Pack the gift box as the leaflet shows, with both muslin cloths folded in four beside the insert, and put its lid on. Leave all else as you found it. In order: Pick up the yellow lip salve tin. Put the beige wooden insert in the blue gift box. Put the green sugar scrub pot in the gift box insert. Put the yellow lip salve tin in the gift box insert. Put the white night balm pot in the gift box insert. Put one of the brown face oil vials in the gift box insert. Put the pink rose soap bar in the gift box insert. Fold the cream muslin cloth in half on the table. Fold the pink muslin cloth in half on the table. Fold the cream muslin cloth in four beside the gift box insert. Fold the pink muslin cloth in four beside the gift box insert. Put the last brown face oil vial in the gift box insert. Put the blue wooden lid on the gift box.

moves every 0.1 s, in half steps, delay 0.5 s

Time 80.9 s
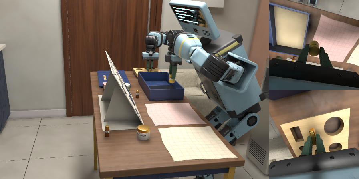C522 R534643713500600500402500480013e567595782 L556616591500600499518499402031e590581525

R502468499
R502468499
R500470497
R501474494
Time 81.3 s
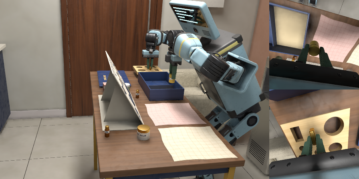C522 R534637713500600500402500480013e567593782 L556616591500600499518499402031e590581525

R502478489
R504478482
R504482472
R507486462
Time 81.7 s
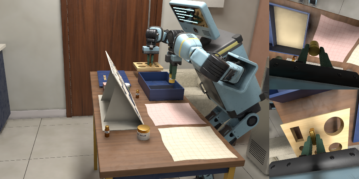C522 R534630713500600500402500480013e566591781 L556616591500600499518499402031e590581525

R508492454e474478472
R510496450
R511498447
R512500446
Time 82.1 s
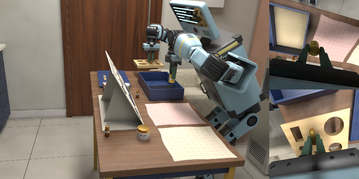C522 R535625709500600500402500480013e563588778 L556616591500600499518499402031e590581525

R511500447500502500500
R512500449
R511498447
R511498447e475480456
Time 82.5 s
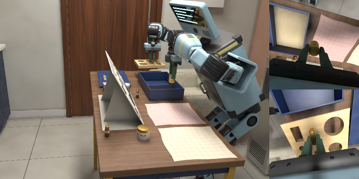C522 R536624700500600500402500480013e557584771 L556616591500600499518499402031e590582525

R511498447e475480456
R511498447e475484453
R509498446e476486451
R511500447e479486451
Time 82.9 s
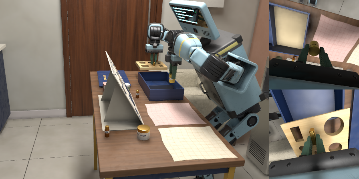C522 R539624687500600500402500481013e550582762 L556616591500600499518499402031e590582525

R511498447
R509500448
R510500450
R508502454
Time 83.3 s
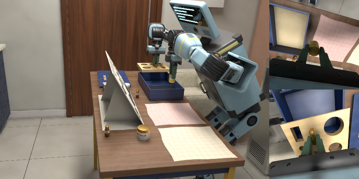C522 R541624677500600500402500481013e545578752 L556616591500600499518499402031e590581525

R507506465
R503512478500502500500
R502512486
R503510490
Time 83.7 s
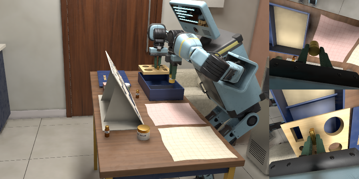C522 R543625665500600500402500481013e541576741 L556616591500600499518499402031e590581525

R502506493
hold
R500498500
hold
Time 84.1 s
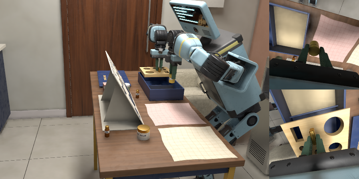C522 R544627658500600500402500482013e539576735 L556616591500600499518499402031e590581525

hold
R500500500
R500504500
R501508502
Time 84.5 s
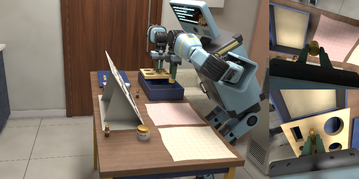C522 R545628657501600500402500482013e538576734 L556616591500600500518500402031e590581525

R501508502
R500508500
R500510500
R500512500
R500514503e501500502
R500514503
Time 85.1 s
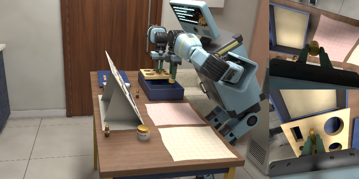C522 R545629657500600500402500482013e538577734 L556616591500600500518500402031e590581525

R500512500
R500514500
R500514500
R500512503
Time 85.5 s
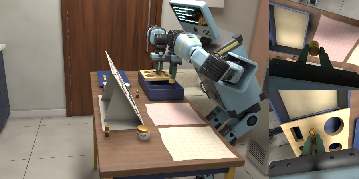C522 R545632657501600500402500482013e538578734 L556616591500600500518500402031e590581525

R501510502
R500506500
hold
hold
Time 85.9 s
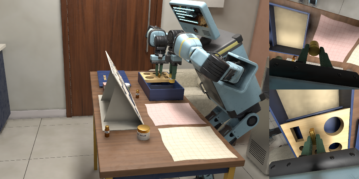C522 R545635657500600500402500482013e537579734 L556616591500600500518500402031e590581525

hold
R500500500
R500504500
R500508500
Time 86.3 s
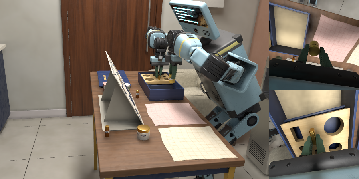C522 R545637658500600500402500482013e537580734 L556616591500600500518500402031e590581525

R500512500
R501514502
R501514502
R500514500
R500516500
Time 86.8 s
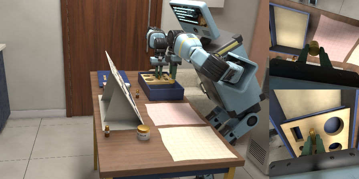C522 R545638658500600500402500482013e537581734 L556616591500600500518500402031e590581525

R500516500
R500514500
R500510500
R501508502
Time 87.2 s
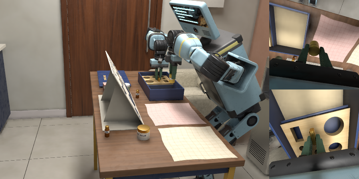C522 R545642658500600500402500482013e537583734 L556616591500600500518500402031e590581525

R501506502
R500506500
hold
hold
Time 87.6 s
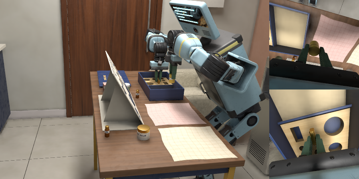C522 R545645658500600500402500482013e536585734 L556616591500600500518500402031e590581525

R500506500500500500517
R500504500
R500500500
hold
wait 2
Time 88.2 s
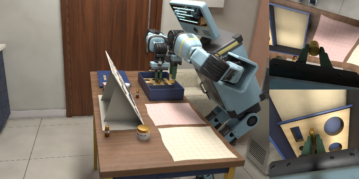C522 R545645658500600500402500482014e536585734 L557616591500600499518499402031e590581525

R500486500
R500470500
R500456500e508472501
R497450500e510468503
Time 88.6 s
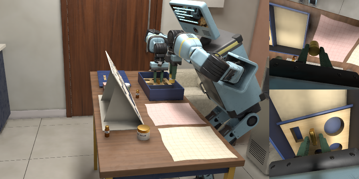C522 R545645658500600500402500482030e536585734 L556616591500600500518500402031e590581525

R496448498
R494450495500500500504
R484460492
R472470486500500500508
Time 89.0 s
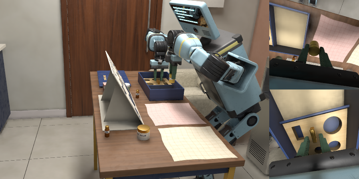C522 R545640658500600500402500482030e537582734 L556616591500600500518500402031e590582525

R458482477
R446492471500500500508
R439498468
R438500466500500500507
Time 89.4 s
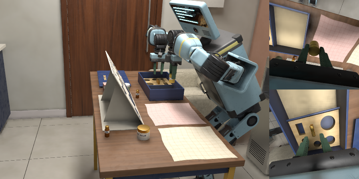C522 R543629657500600500402500482034e538577734 L556616591500600499518499402031e590581525

R438502466e493502460
R436502468501500502507
R438504466
R439510468
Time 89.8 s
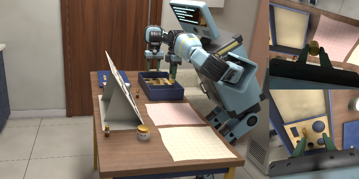C522 R530627650501600500402500482056e537577728 L556616591500600499518499402031e590581525

R443514470498502501500
R448516474
R451518474
R452520476
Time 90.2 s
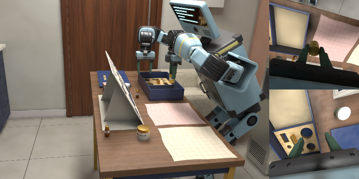C522 R518627643501600500402501482064e535578718 L556616591500600499518499402031e590581525

R452520476
R452522476
R459520478
R467516482
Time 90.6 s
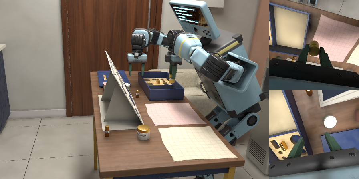C522 R505631637501600500401501483064e534582709 L556616591500600499518499402031e590581525

R482508489
hold
hold
hold
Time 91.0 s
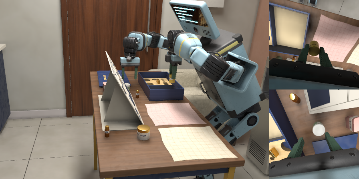C522 R496635632501600500401501483064e535586699 L556616591500600499518499402031e590581525

R500508500
R500516500
R500524500
R500526500
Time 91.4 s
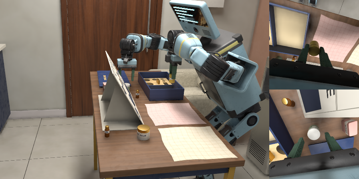C522 R494636631500600500401500483064e535587696 L556616591500600500518500402031e590581525

R502530499
R502528499
R502526499
R500520500
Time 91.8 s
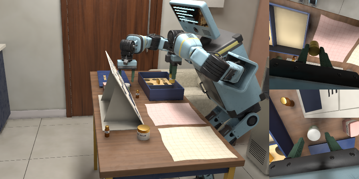C522 R494640631500600500401500483064e535588697 L556616591500600500518500402031e590581525

R500512500
hold
hold
hold
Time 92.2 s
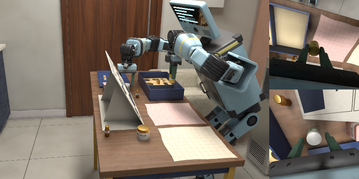C522 R494646631500600500401500483064e534591697 L556616591500600500518500402031e590581525

R500500500500500500460
R500500500500500500460
R500500500500500500460
R500500500500500500460
R500500500500500500490
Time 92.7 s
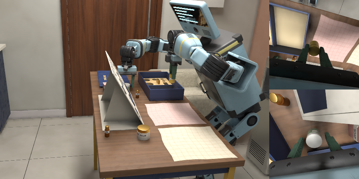C522 R494646631500600500401500483064e534592697 L556616591500600500518500402031e590581525

R500500500500500500490
R500500500500500500490
hold
hold
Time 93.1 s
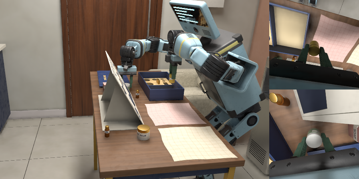C522 R494646631500600500401500483043e534592697 L556616591500600500518500402031e590581525

hold
R500494500
R500490500
R500482500
R500474500
R500462500
R501456502
R502452503
R502452503
R504454505
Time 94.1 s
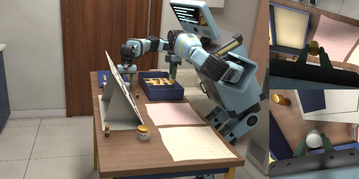C522 R494644631500600500401500483043e534590697 L556616591500600500518500402031e590581525

R506460508
R511466514
R518472521
R529482536e498480551
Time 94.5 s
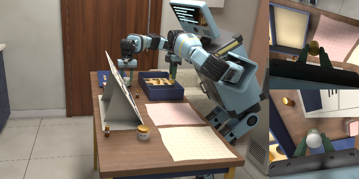C522 R495633631500600500401500483043e535585697 L556616591500600500518500402031e590581525

R538492544e499482566
R541498549
R541498549
R543500551
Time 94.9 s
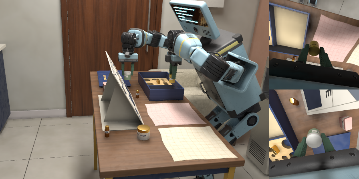C522 R497625634500600500401500483043e535581701 L556616591500600500518500402031e590581525

R544500549
R544500549
R543500551
R541500549
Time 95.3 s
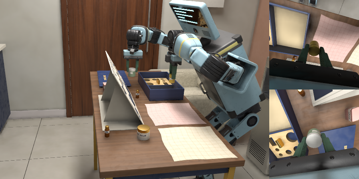C522 R504624643499600500401499483043e535579715 L556615591500600500518500402031e590582525

R541500549
R540502547
R539504546
R531510535
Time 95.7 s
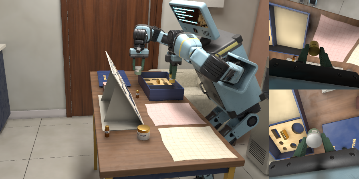C522 R515624655499600499401499483043e537578729 L556616591500600500518500402031e590582525

R519516523e508502524
R510522513
R505524506
R502528503
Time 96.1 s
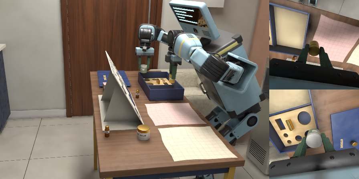C522 R524625666500600500401500483043e540579741 L556616591500600500518500402031e590582525

R500528500
R500530500
R502530499
R500526500
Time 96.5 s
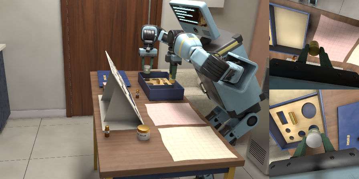C522 R527629669500600500401500483043e541581745 L556616591500600499518499402031e590581525

R500520500
R500512500
hold
R500500500
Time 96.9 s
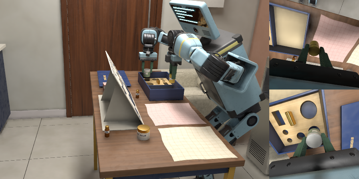C522 R527636669500600500401500483043e540584745 L556616591500600500518500402031e590581525

hold
hold
R500502500
R500504500
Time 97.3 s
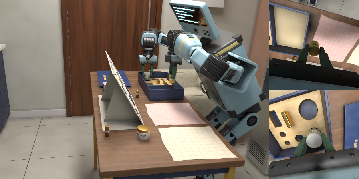C522 R527639669500600500401500483043e540585745 L556616591500600500518500402031e590581525

R500506500
R500508500
R500510500
R500510500
R500512500
R500514500
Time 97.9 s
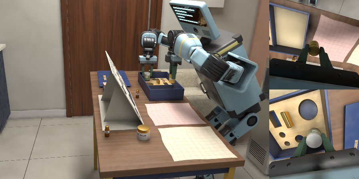C522 R527640669500600500401500483043e539586745 L556616591500600500518500402031e590581525

R499516498
R499514498
R502510499
R502508499e501496502
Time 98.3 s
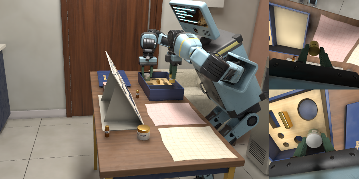C522 R527642669500600500401500483043e539587745 L556616591500600500518500402031e590581525

hold
hold
hold
R500502500500500500514
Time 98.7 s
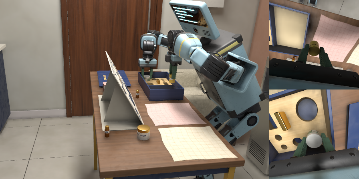C522 R527645669500600500401500483043e539589745 L556616591500600499518499402031e590581525

R500500500500500500506
hold
hold
hold
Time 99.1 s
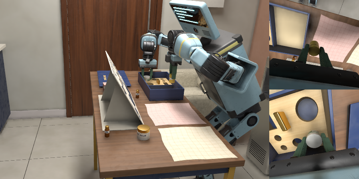C522 R527645669500600500401500483043e539588745 L556616591500600500518500402031e590582525

hold
hold
hold
Le488520501
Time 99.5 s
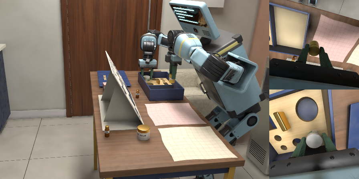C522 R527645669500600500401500483049e539588745 L556616591500600500518500402031e590582525

Le480538503
Le478540507
Le480536507
R500494500 L499500506500498500500
R500486500 L497502520500490500500
R500478500 L493502535500480500500
R498472501 L490504547500474500500
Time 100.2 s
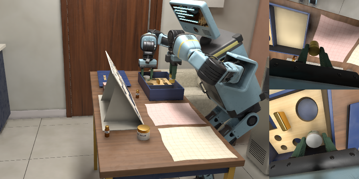C522 R527645669500600500401500483049e539587745 L556616591500600500518500402031e586588526

R498466501 L489506553500470500500
R500462500 L489506556500468500500
R500458500 L490506557500468500500
R498454501 L490506557501470502500
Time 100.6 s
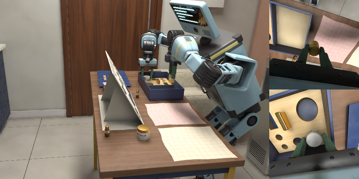C522 R527642669500600500401500483049e539586745 L556616595500600500526500403031e582589529

R496450505 L489504558501470502500e472482543
R496454511 L489506558500468500500e473480545
R489464526 L490506557500468500500
R481476544 L490506557501468502500
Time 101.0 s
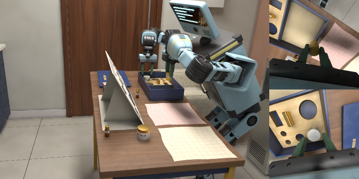C522 R527634669500600500401500483049e540583745 L553617607501600499548499412031e574587538

R474488562 L489504558501468502500
R468494571e524508549 L489504558500468500500
R466498572e526508548 L490504557500470500500
R466498572e525510544 L490506557500470500500
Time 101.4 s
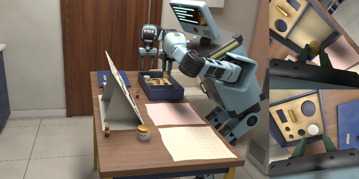C522 R525625672500600500401500483049e542579747 L551619620501600499567499426031e568583548

R466498572 L490504557501468502500
R465498573 L490504557501468502500
R465498573 L489504556500468500500
R466498575 L489506556500468500500
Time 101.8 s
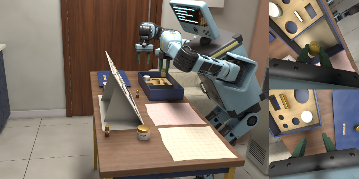C522 R519623686500600500401500483049e547581757 L549620632500600499583499444031e563581559

R468498574 L490506557501468502500
R466500572 L489504558501470502500e495486554
R468500574 L489504558500470500500e498486554
R466500575 L490506557500468500500
